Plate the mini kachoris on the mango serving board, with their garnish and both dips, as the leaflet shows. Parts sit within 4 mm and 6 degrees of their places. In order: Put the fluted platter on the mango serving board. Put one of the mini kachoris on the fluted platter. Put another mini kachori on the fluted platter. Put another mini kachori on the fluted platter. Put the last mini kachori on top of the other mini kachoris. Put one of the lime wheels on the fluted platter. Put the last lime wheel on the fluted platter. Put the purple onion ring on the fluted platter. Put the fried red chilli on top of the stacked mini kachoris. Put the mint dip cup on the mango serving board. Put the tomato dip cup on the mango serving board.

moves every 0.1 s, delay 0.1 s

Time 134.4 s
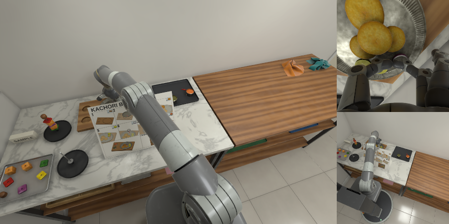C550 R408698440494597522430480569000t500487658i530606670m500508660r470605671e471600351

R500504500
R501502500
R500501500
hold
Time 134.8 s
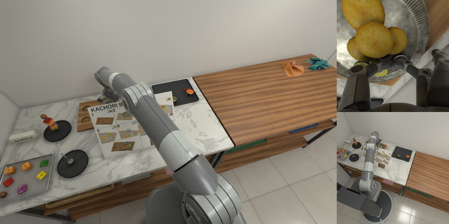C550 R408700440494597522429480568000t500487658i530606670m500509660r470605671e471601351

hold
Rt500501500m500498499
Rt500500501m500499500
Rt500498500m500502500
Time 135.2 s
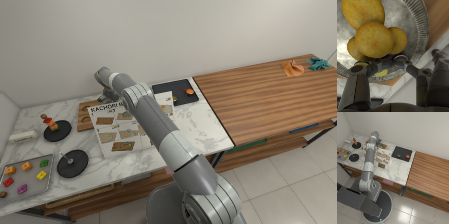C550 R408700440494597522429480568000t500487658i530606670m500509660r470605671e471602351

Rt500497500m500503500
Rt500495500m500505500
Rt500492500i500505497m500507500r500505497
Rt500492501i500512492r500512492
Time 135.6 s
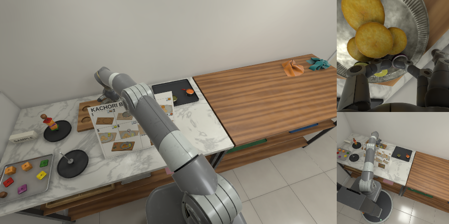C550 R408700440494597522429480568004t500485658i530606670m500512660r470606671e471602351

Rt500493501i500513491r500514490
Ri500512492r500512491
Rt500496501i500508494r500508494
R501495500i500505496r500505496
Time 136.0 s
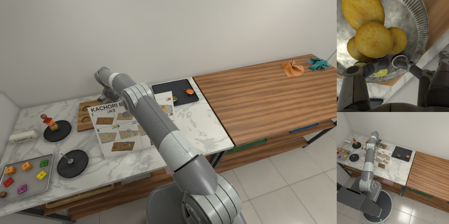C550 R408700440494597522429480568014t500479657i530621660m500517660r470621660e471602351

R501486500
R509478502500501500500t500501501i500501499r500501499
R523478503499504501500t500503500i500501499
R538482505498507502500t500504500
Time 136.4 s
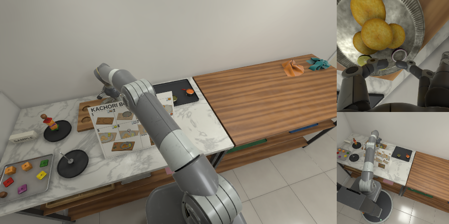C550 R411693440494597522430480569016t500477658i530624658m500517660r470624658e472597351

R551488505497509502500e532466506
R559493506497512502500
R563497507497514503500
R564499507496515504500
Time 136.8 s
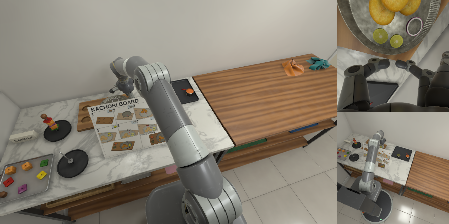C550 R434689443494598520443480580013t500481658i530624657m500517660r470624657e485582353

R564500507496515504500
R564500508496516504500
R563500507496517504500
R563500509497517505500
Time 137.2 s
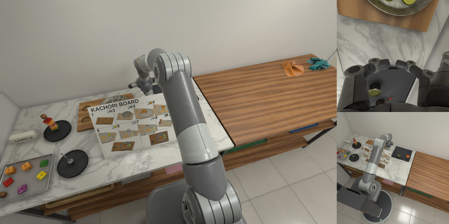C550 R463689446492598517466482592013t500481658i530624657m500517660r470624657e500573355

R563501512498517505500
R562501517498517505500
R560502521498516505500
R558502526499515505500
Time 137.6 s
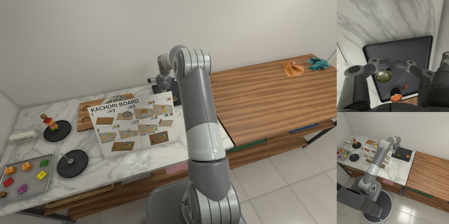C550 R490689453489598516492483598013t500481658i530624657m500517660r470624657e515571358

R555503531499515505500
R551504536500515505500
R547506537500513505500
R541506534500511504500
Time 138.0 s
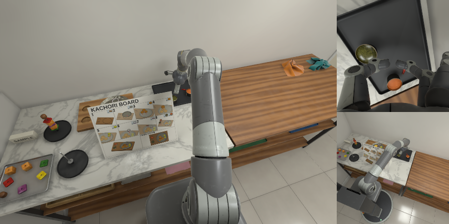C550 R514691467485597517516485598013t500481658i530624657m500517660r470624657e528581363

R534508529501508503500
R524511521502506502500
R513513512
R505510505501502500500
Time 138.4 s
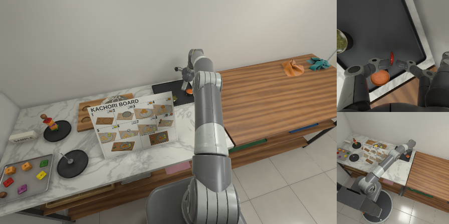C550 R527695478483597519528486595013t500481658i530624657m500517660r470624657e534600369

R501506502
R499503501
hold
hold
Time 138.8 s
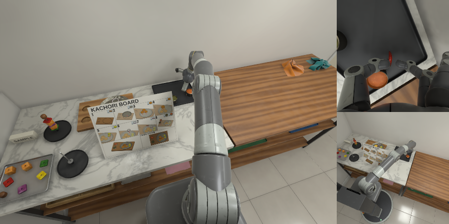C550 R528697479483596520529486595013t500481658i530624657m500517660r470624657e535605370

hold
hold
R500506500t500496500m500504500
R500512500500501500500
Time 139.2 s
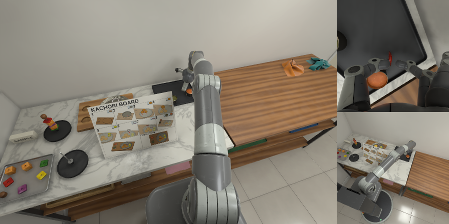C550 R528698479483596520529485595013t500481658i530624657m500517660r470624657e535604370

R499514500
R499512500500501500500
R500509500
R500506500
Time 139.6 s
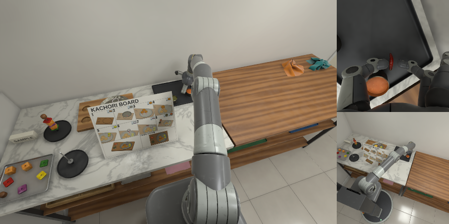C550 R527703479483597520530486594020t500477658i530624657m500521660r470624657e534608370

R500504500
hold
hold
Rt500506501m500494500
hold
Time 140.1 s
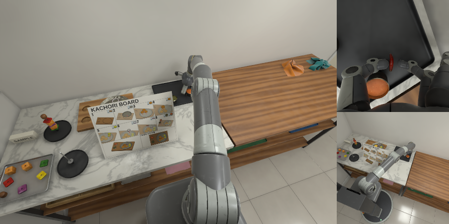C550 R527704479483596520530486594020t500477657i530624657m500521660r470624657e534609371

hold
Rt500504500m500494499
Rm500494500
Rt500503500m500495500
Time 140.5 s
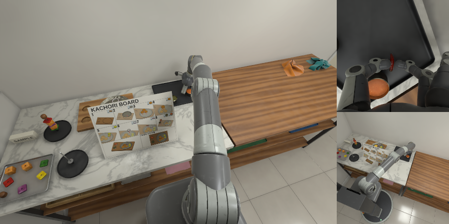C550 R527704479483596520530486594007t500484658i530624657m500514660r470624657e534609371

Rt500503500m500495500
Rt500499500m500498499
Rt500501499i500495504m500495497r500496503
Ri500493506r500493506
Rt500502499i500492506m500495497r500492506
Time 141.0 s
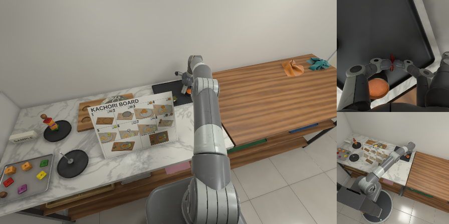C550 R527704479483596520530485594002t500485658i530623658m500511661r470623658e534609370

Ri500492506r500492506
Ri500492506r500492506
Ri500492505r500492505
Ri500493505r500493505
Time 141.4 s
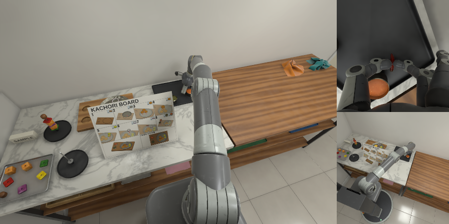C550 R527705479483596520530486594002t500485658i530613666m500511661r470614666e534609370

hold
hold
R500493500
R499485499
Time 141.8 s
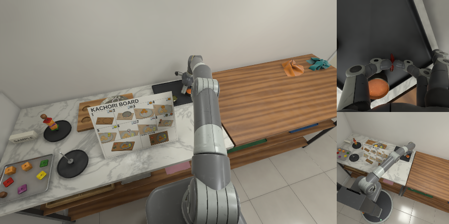C550 R527705479483596520530486594002t500485658i530607670m500511661r470607670e534609370

R491477496
R480475491500499500500i500501499r500501499
R466479485500496500500
R455485480500495500500i500503498r500502498
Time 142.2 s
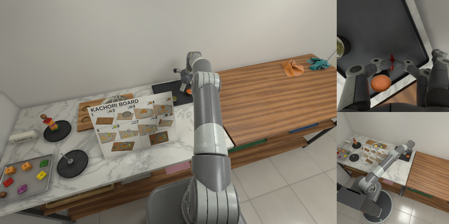C550 R523696477483596520530485594002t500485658i530607671m500510661r470607671e533599369

R448489477500494500500r500502498
R445491475500493500500
R444493474499493500500
R443494474499492500500e479482491
